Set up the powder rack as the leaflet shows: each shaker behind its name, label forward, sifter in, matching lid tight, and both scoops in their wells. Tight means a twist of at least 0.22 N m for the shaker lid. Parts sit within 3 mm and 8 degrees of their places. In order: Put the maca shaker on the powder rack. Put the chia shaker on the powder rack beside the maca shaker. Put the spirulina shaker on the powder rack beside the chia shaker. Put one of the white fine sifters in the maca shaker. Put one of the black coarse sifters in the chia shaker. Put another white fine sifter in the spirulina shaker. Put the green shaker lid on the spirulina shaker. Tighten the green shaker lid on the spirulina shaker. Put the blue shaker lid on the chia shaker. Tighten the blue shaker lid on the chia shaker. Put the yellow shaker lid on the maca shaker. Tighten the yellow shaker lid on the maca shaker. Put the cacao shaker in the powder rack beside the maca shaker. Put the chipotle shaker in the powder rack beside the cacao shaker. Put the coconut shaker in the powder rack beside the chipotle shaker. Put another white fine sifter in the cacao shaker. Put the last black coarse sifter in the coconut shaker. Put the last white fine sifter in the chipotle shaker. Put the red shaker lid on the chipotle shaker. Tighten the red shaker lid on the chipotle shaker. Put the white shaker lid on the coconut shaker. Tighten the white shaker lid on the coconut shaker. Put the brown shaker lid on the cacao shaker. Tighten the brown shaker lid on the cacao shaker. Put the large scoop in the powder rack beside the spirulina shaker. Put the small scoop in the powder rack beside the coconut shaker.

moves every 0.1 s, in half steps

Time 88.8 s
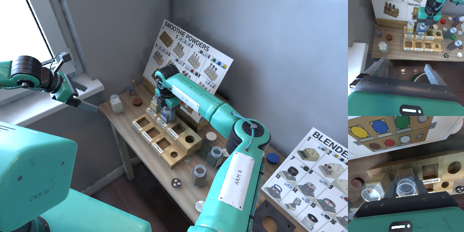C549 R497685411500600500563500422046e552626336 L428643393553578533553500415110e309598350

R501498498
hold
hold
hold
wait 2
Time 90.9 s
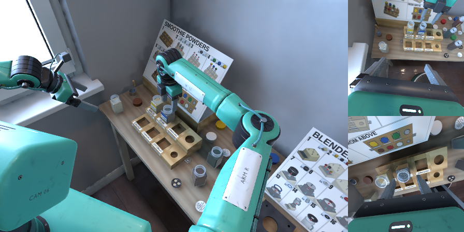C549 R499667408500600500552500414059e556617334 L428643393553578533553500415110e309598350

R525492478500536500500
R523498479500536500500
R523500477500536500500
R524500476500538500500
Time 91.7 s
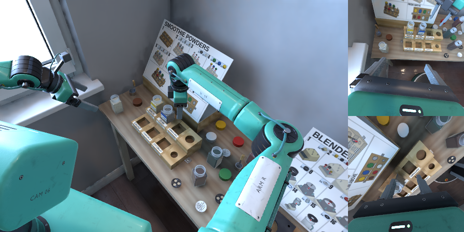C549 R509666399501600500498500400059e567617327 L428643393553579533553500415110e309598350

R523500477501534502500
R524502476501536502500
R523502477500536500500
R523500477500536500500
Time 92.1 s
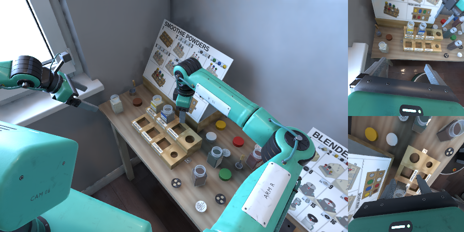C549 R514667395500600500471500404059e573618322 L428643393553579533553500415110e309599350

R523500477500536500500
R523500477500536500500
R524498476500536500500
R523498477500536500500
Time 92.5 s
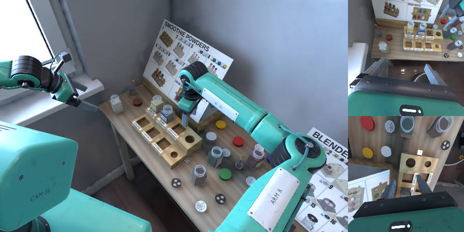C549 R518667391500600500448500415059e578619318 L428643393553579533553500415110e309599350

R523498477500536500500
R523498477500536500500
R523500477500536500500
R523500477500536500500
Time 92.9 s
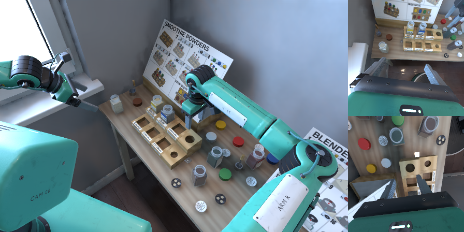C549 R523667385500600500424501435059e582620313 L428643393553579533553500415110e309599350

R524500476500534500500
R523500477500534500500
R523502477500536500500
R523500477500536500500
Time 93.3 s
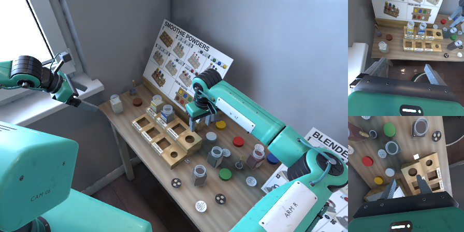C549 R528668381500600501411501455059e586620308 L428643393553579533553500415110e309599350

R523500477500536500500
R523500477500536500500
R523500477500536500500
R523500477500536500500
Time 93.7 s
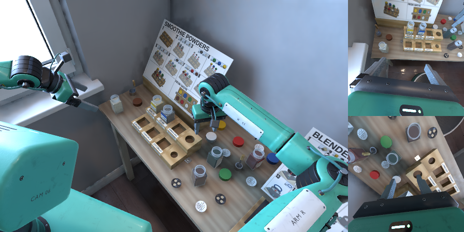C549 R533668377501600500402501481059e590621303 L428643393553579533553500415110e309599350

R523498477500536500500
R523500477500536500500
R521502479500536500500
R520506482501536502500
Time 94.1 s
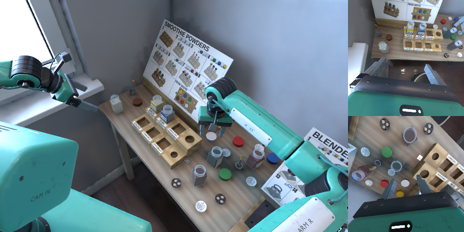C549 R538669372501600500401501513059e593621297 L428643393553579533553500415110e309599350

R518508482501536502500
R516510483500536500500
R516512483500536500500
R513516486500536500500e507502488
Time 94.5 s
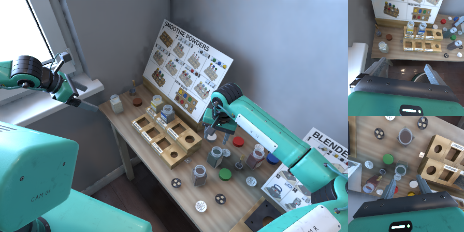C549 R541671369500600501407500537059e596623292 L428643393553579533553500415110e309599350

R511518488500534500500
R509516489500532500500
R507516490500530500500
R508514491500526500500
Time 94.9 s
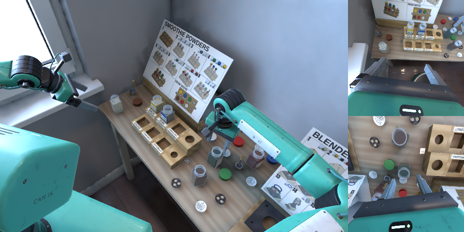C549 R544675366500600500421500562059e597624290 L428643393553579533553500415110e309599350

R507512494500522500500
R505510495500518500500
R505508495500514500500
R503506495500508500500
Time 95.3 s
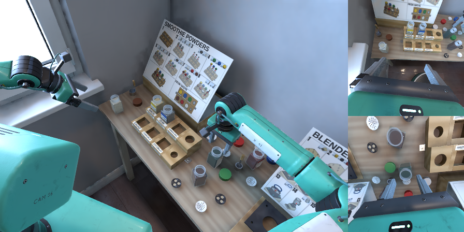C549 R545678366500600500431500572059e597625288 L428643393553579533553500415110e309599350

R501502498500506500500
hold
R499498498
hold
hold
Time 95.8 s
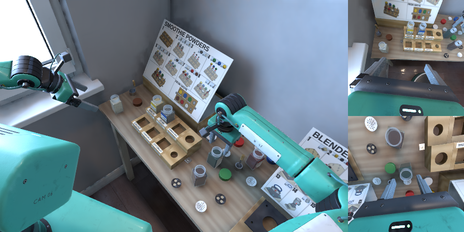C549 R545678365500600500433500574059e597626288 L428643393553579533553500415110e309599350

R499506498
R499514498500500500504
R498528499
R498538499500500500497
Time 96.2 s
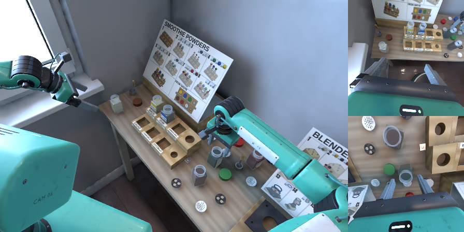C549 R545682366500600500433500574063e597627288 L428643393553579533553500415110e309599350

R499548498
R501548498
R501542498
R501532498
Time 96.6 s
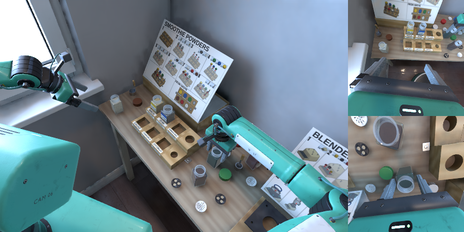C549 R545693366500600500433500574060e597632288 L428643393553579533553500415110e309599350

R501522498
R499512498
R499504498
hold
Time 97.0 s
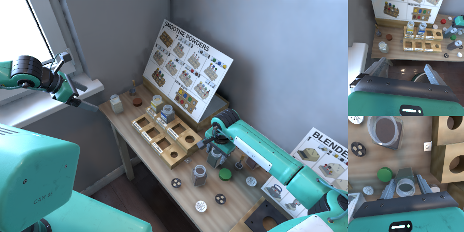C549 R545696366500600500433500574060e596634288 L428643393553579533553500415110e309599350

hold
R499498496500500500493
hold
R501498498500500500493
R501498498500500500493
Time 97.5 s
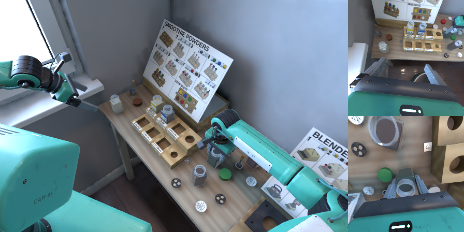C549 R545696365500600500433500574049e596633288 L428643393553579533553500415110e309599350

R499498498502500499493
hold
R499500498500500500493
hold
R499500498500500500504
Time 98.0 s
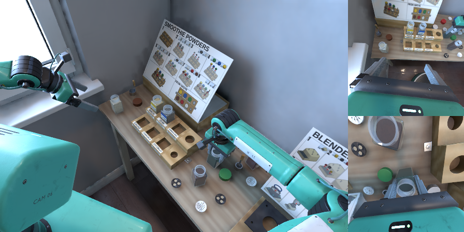C549 R545696365500600500433500574046e596633288 L428643393553579533553500415110e309599350

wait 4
R499492498
R499482498500498500500
R499466498
R499452498501496502500
